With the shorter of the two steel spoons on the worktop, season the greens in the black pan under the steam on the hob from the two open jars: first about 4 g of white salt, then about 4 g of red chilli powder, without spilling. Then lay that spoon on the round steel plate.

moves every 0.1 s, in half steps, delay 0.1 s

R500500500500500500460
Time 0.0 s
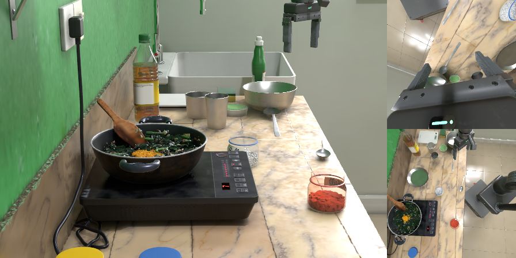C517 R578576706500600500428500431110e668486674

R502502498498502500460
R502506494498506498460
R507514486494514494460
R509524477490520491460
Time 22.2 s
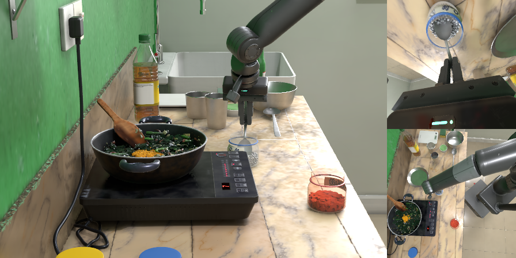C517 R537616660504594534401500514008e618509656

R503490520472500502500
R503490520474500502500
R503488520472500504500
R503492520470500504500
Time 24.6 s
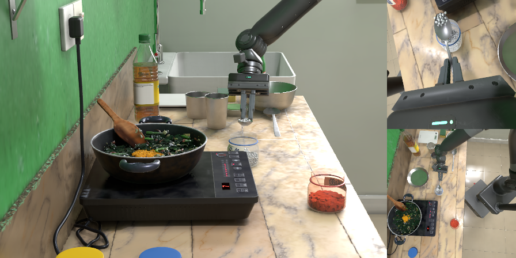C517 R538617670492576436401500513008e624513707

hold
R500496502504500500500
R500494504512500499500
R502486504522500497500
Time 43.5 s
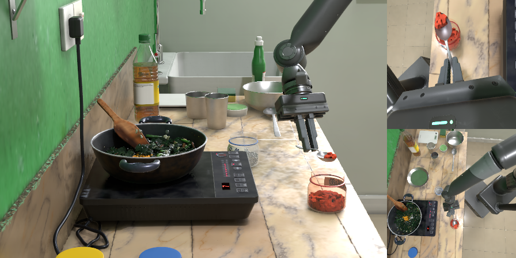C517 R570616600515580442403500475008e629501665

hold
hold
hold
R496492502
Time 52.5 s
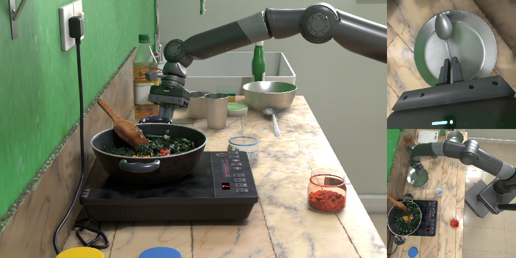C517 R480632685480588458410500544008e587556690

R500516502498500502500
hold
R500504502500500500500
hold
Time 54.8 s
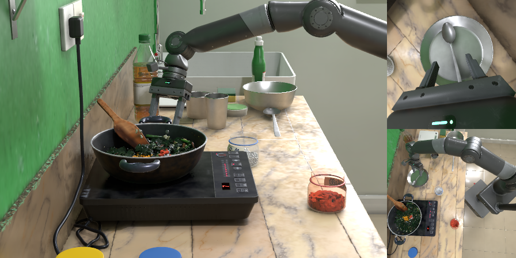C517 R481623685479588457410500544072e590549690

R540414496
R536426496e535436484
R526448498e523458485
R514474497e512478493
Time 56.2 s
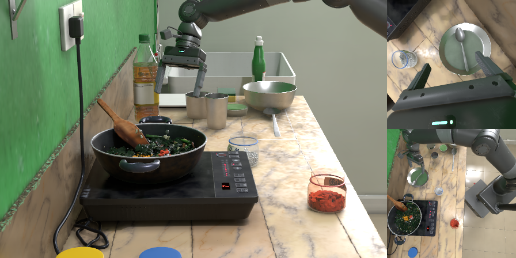C517 R491603684479588457410500544110e599531687

done
